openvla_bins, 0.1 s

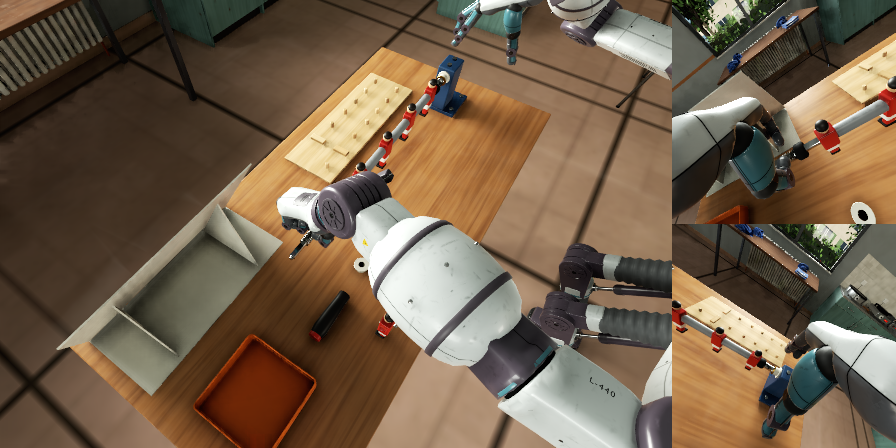R 366 -434 938, -1 54 84, -82 -48 30, 119, tips 21 -14 152, 30 130 154, 6 130 155. L -59 19 784, -1 53 85, 83 48 -29, 11, tips 24 -36 134, 26 -79 135, 9 -55 81. Camera 1619, 1 -54 -84

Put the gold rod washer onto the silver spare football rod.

128 128 128 128 128 128 255 128 128 128 128 128 128 128 128 128 135 130 125 128 125 123 47 128 128 128 128 127 128 128 129 130
